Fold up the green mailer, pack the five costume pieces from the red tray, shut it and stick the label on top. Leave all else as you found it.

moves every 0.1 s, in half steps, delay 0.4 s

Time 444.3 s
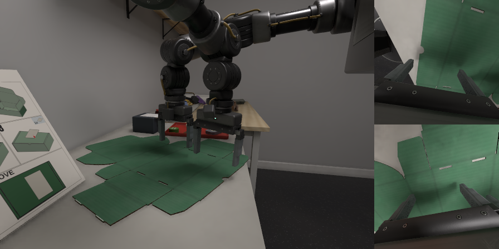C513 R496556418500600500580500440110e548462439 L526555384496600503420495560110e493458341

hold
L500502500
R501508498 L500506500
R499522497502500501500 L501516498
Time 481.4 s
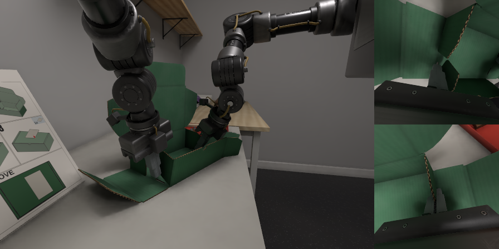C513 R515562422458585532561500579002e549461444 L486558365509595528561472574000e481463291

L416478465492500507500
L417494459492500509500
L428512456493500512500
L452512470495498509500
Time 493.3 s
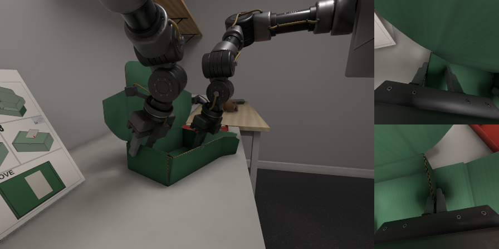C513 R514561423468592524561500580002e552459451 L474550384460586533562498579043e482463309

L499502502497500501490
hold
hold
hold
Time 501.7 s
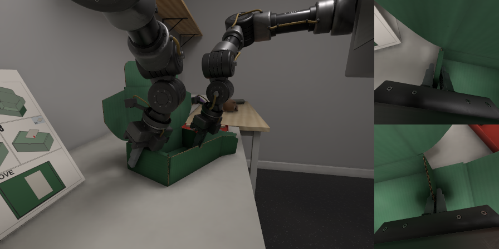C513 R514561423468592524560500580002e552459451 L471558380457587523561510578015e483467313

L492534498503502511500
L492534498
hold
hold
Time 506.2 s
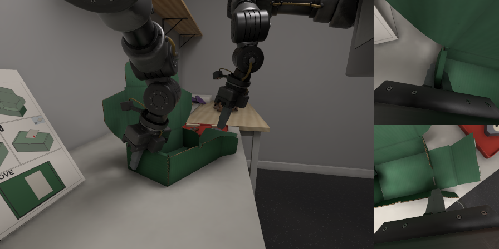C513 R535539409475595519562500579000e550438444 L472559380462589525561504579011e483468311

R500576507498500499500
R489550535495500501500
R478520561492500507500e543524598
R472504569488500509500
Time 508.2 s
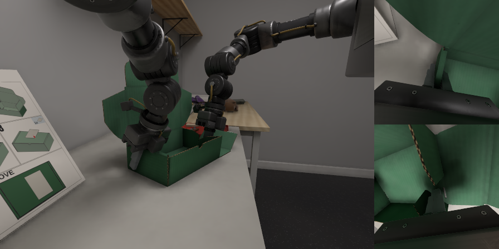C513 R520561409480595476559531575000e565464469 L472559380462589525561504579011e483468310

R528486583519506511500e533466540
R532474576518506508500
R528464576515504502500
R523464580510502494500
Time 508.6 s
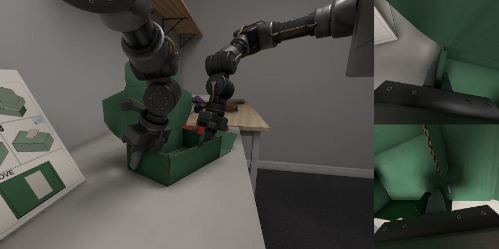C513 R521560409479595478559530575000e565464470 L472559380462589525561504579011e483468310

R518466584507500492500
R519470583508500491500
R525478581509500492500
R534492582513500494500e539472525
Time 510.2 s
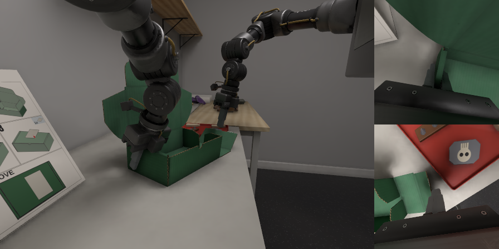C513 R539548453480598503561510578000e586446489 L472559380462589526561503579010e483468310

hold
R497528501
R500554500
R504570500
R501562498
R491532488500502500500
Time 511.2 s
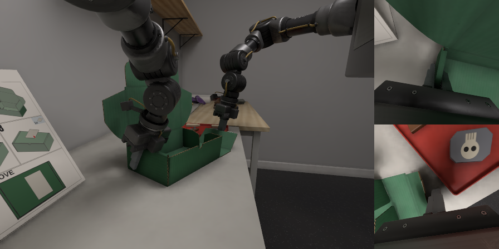C513 R539560453480598503561510578000e585455488 L472559380462589526561503579010e483468310

R494504499500500500540
R497504501500500500540
R497504501499500497540
R496502502499500497536
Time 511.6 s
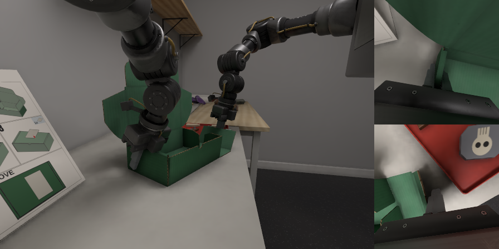C513 R535559448480598503562511578000e581456485 L472559380462589526561503579010e483468310

R495502501
hold
R494502499500500500500
R490500494498500503500
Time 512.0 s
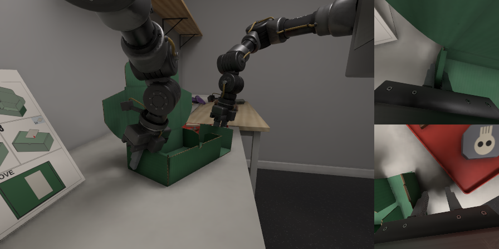C513 R535560448480598503562510578048e580456485 L472559380462589526561503579010e483468310

R485496489494500506500
R481486485494500510500
R478474478495502516500
R472470472496502519500
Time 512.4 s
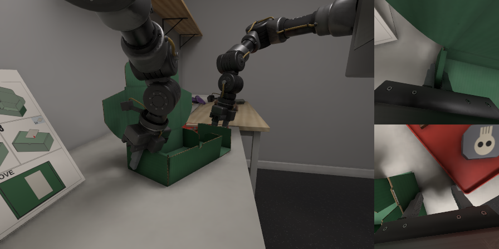C513 R535559448480598503562510578069e580456485 L472559380462589526562503579010e483468310

R469474470494502518500
R463480472494502518500e497494498
R457484475496504519500e493502496
R451490477495504520500e497512498
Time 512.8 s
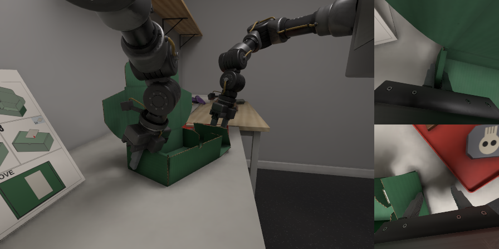C513 R533556445473596500561517577068e582455486 L472559380462589526562503579010e482468310

R453494482493506519500
R460488486492506521500
R462488485492506521495
R463490476488506525500
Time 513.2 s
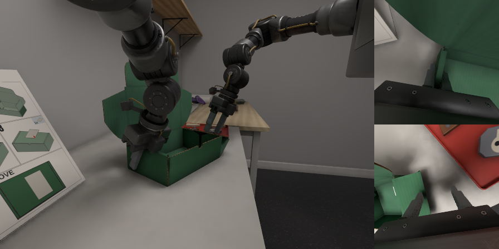C513 R528550440461592498559527576069e583454487 L472559380462589526562503579010e482468310

R461494468484506528500
R463502467490506522506
R457506459497504512490
R446514450505502503492
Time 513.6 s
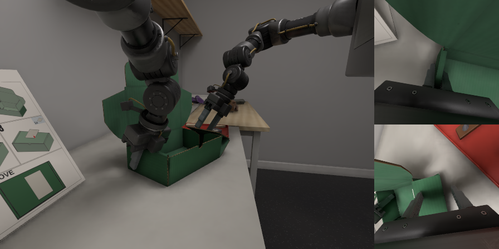C513 R519547436447585495557540572070e584458488 L472559380462589526562503579010e483468310

R441518443513500494500e406496430 L496524507
R437522441516498488500e396488408
R493512508498500499500 L490508501498500499500 B500500500
R493506505498500499500
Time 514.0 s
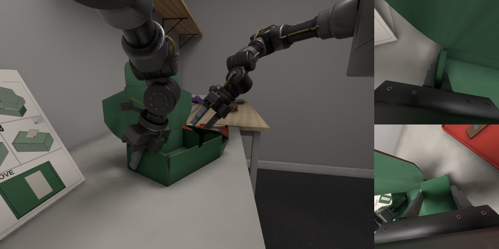C513 R515545432436577497555549568069e584463487 L472559380462589525561504579011e482468309

hold
L498508499
hold
hold
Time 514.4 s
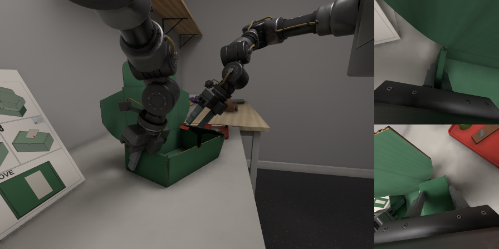C513 R512543430439579506558539571060e574458480 L471559379463589525560503580010e482468309

R501504503499494497512 L499512502
R503504506503490495500 L499514502
R500502507503494495500 L499518502
R498504503498498499500 L499520502
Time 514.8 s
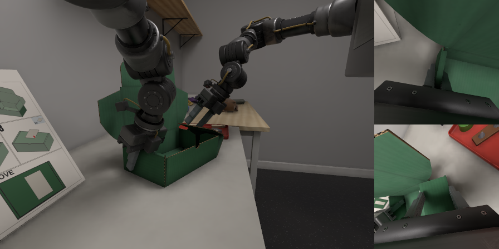C513 R511542430439579505558540571060e574458480 L470559379464590525560502580010e482468308

R494512499486498508500
R490520497477500517500
R491520499475500520500
R492516498477500519489
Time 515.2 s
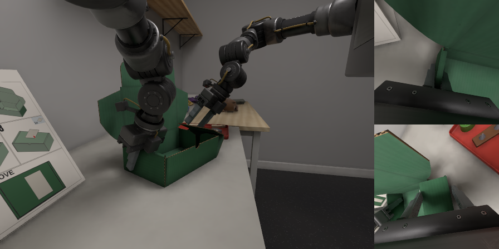C513 R511542431440580504556538574072e575457481 L470559379464590525560502580010e482468308

R494510499486500513500
R493504500
hold
hold
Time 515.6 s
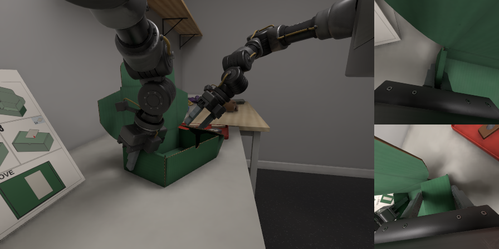C513 R510545430433574494551552568072e585466487 L470559379464590525560502580010e482468308

hold
hold
hold
R491500499502500497500
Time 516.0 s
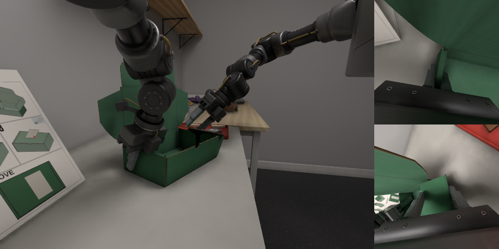C513 R509545430429570489548559565061e589470489 L470559379464590525560502580010e482468308

R486496496505500496500
R482494492508500493500
R483496490509500492500e453470473
R482498487510500490500
R482500487512500491500
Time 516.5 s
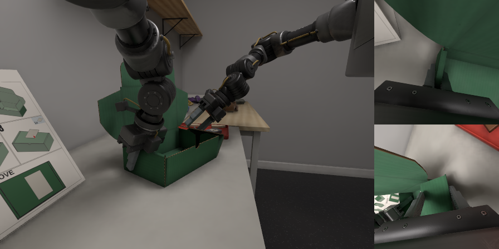C513 R509545430430570489549558565061e589470489 L470559379464590525560502580010e482468308

R483502486512500491500
R483502486512500491500
R482504487510500490500
R482504487513502489500
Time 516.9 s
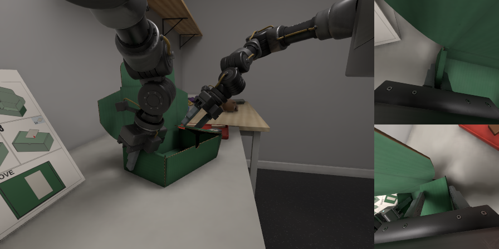C513 R506544427434574494551551569061e580464484 L470559379464590525560502580010e482468308

R483506490513502489500
R484508491512500491500
R489506496
hold
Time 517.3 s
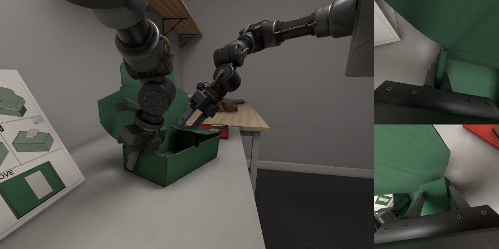C513 R504544424438579500554542573061e571461476 L470559379464590525560502580010e482468308

R496504502 L498520503
hold
R496504502501500498500
R497508501505500496500
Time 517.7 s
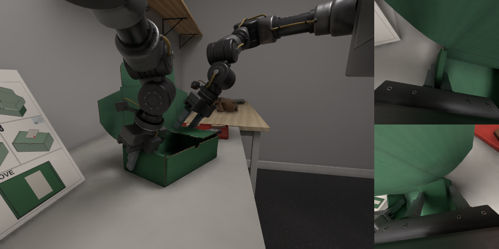C513 R501544422443582507557533575062e564458469 L470559379464590525560502580010e482468309

R499512497508500493500
R500514496509500492496
R498514499510500490500
R497516501510500490500
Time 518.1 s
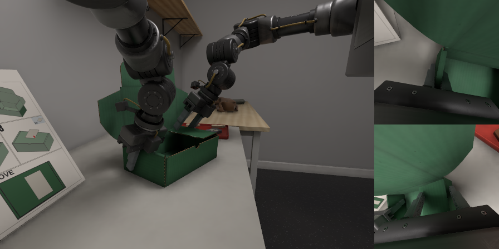C513 R501544422443582507557532576061e563458468 L470559379464590525560502580010e482468309

R497516501510498490500
R497518501510500490493
R497518501509500492500
R497518498508500493495 L498520503
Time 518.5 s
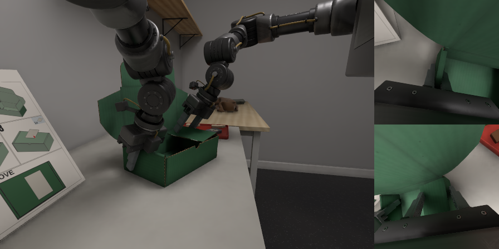C513 R502546422448584513559524577058e559458463 L470559379464590525560502580010e482468309

R497518501507500495500
R497518501506500494494
R497518501503500495500
R497518498502500497494
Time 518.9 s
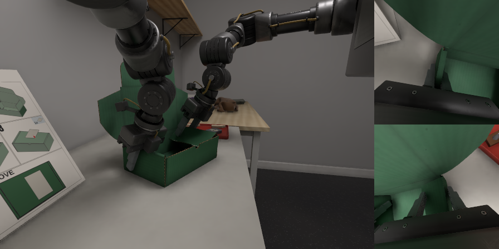C513 R502548422453586521560513579052e555458457 L470559379464590525560502580010e482468308

R497518501502498497500
R496518500501498498494
R497516501501500498500
R497516501501500498493
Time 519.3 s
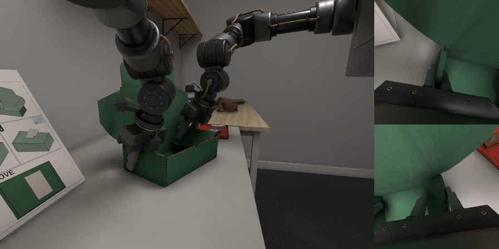C513 R503551423457587526560506580045e553459453 L470559379464590525560502580010e482468309

R497516501
R496516502498500499494
R498518503499500497500
R498520503501500498490
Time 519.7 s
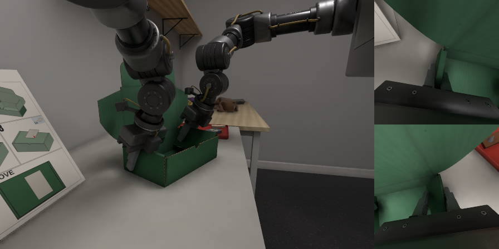C513 R503553423459587528560502580037e552460451 L470559379464590525560502580010e482468308

R500520504502500497500
R500520504502500497491
R500520504502500497500
R499520506502500497490
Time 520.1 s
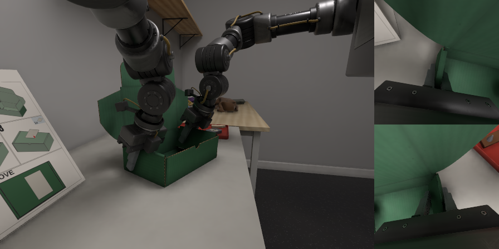C513 R504554424460587530560500580029e552461450 L470559379464590525560502580010e482468309

R500518507505500496500
R499516506506500494500
R499516506
hold
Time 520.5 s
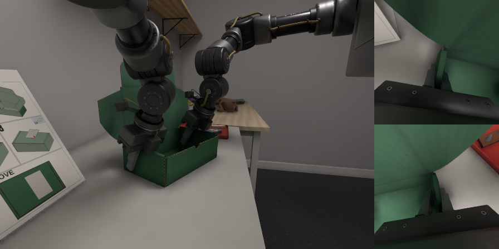C513 R505556425461587531560498580020e552462450 L470559379464590525560502580010e482468309

hold
hold
hold
hold
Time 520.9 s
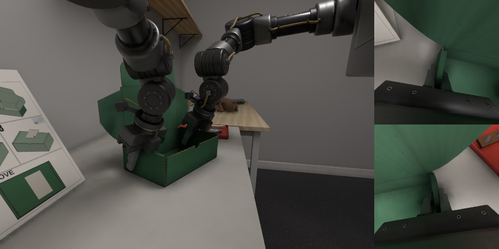C513 R505557426462587533560496580015e552462449 L470559379464590525560502580010e482468309

hold
hold
hold
hold
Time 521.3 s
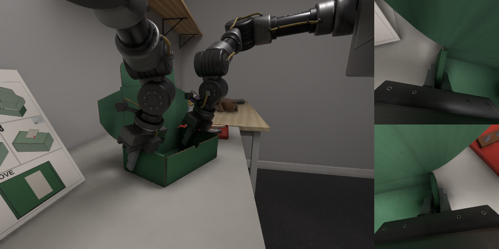C513 R505557426463587533560496580014e552463449 L470559379464590525560502580010e482468309

R497514505504500498500
R499518506505500496500
R500522507506500497500
R500524507506500497500
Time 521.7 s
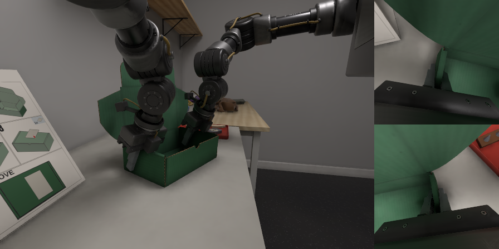C513 R505557426463587533560495580013e552463449 L470559379464590525560502580010e482468309

R499530506e494514483
R499534506
R496536507
R496538507
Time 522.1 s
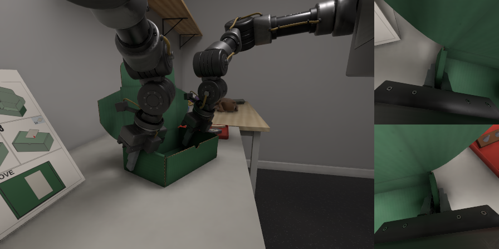C513 R506558426465587534560493580014e551463448 L470559379464590525560502580010e482468309

R496540507
R495540509508496507507
R495540509
hold
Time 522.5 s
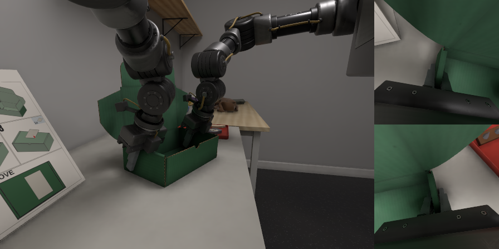C513 R506559426468589534561491579015e551463447 L470559379464590525560502580010e482468309

hold
R492536509
hold
hold
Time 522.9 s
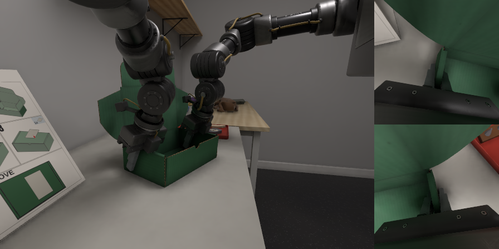C513 R507560426470590533561492579014e551464447 L470560379464590525560502580010e482468309

R489520503507496516500 L495512504501500514500
R488506497502496520527 L494506503504500521533
R489504496503498518500 L493504505504500521500
R491506499506498513500
L496510502
hold
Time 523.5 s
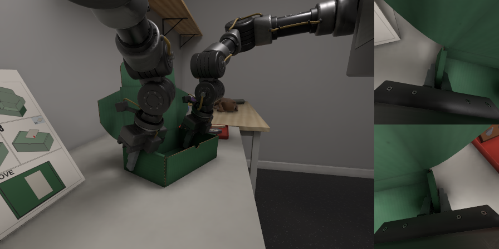C513 R506560426469590531560493579014e551463448 L470559379464590525560502580010e482468309

hold
R499506497 L502508501
R510478490499500502500 L510480490502500501500
R525444480496500500500 L524446479502500497500
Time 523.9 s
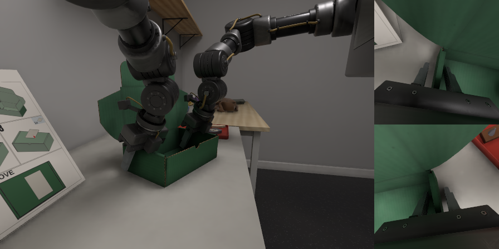C513 R505559425464588530560497580041e552463450 L470558379459588526561505579043e482468309

R535418476491502499500e502424508 L529418473502498492500
R545414478489500498500e504408509 L530414471499500490494
R555432504494496499500e520422530 L507436467496514491500
R562454533498492499500e531442546 L482460464492526493500
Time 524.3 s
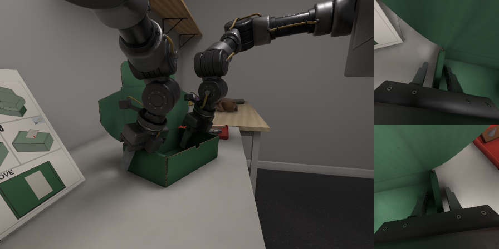C513 R506557424464589529559498580041e552462450 L470557378460588525561506579043e482466308

R566474559500490500500e545460563 L466472459490534494504
R566488573500488500526 L466474459491536492500
R554500587500484500500 L467470460492534493500
R530506596500482500500 L466468462491534495500
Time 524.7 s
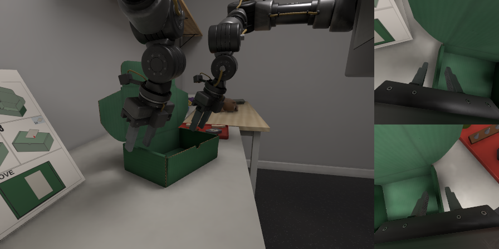C513 R515541421464591523559502581041e554446454 L475542372466590526564502577043e480455301

R494512594500484500500 L467472465491534495500
R460514590502484501500 L466476467491536495500
R435514580502486501500e544520537 L467478469492536493500
R424512572501488503500e522512517 L468480475494534494500
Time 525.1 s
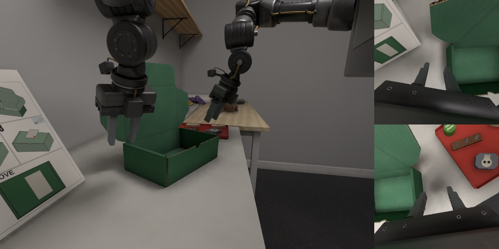C513 R528538436462590520551502586058e567441471 L468536363477594527581503559037e480450288

R423512566501488503500 L472482481495534497500
R422514568499488502500 L473482487497536498500
R423514566499488502500 L473480498498536496500e501474514
R423516566501488503500 L474484501498536496500e499478525
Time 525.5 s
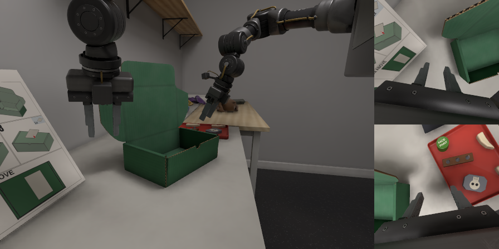C513 R521540455460590516541502591067e581445485 L461530356487596525593503536037e481445281

R425520563501490503500 L476484505498536499500
R429526556502492501500 L478488506499536497500
R451546537502494501500 L478488510499536497500
R474558517 L479488513499536497500
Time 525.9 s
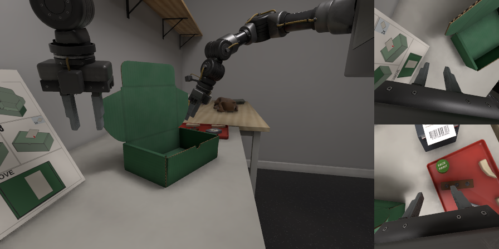C513 R505543469458590512533502595067e581449486 L455526353497597525599501511037e482441282

R490544506499498502500 L479488516501536498500
R497516501 L479488516501534498500
L479486513501536498500
L479486513501536498500
